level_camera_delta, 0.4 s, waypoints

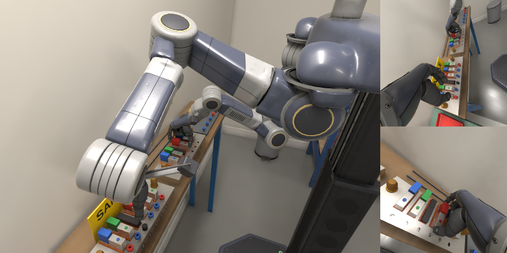R -31 530 743, 1 100 2, -93 0 37, 44, tips 16 6 124, 16 85 125, 6 45 62, -10 43 56, -22 42 51. L -102 402 325, 0 100 0, 24 0 -97, 27, tips 15 -26 124, 24 -67 125, 6 -67 125, -10 -40 66, -21 -39 59. Base. Camera 581, 1 52 85, 100 -2 0

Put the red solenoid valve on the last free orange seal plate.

R500500500500500500505t500496500i500504500m500499501r500500500l501499500 L500500500500500500501t500500500r500500499l500500500 B500500500
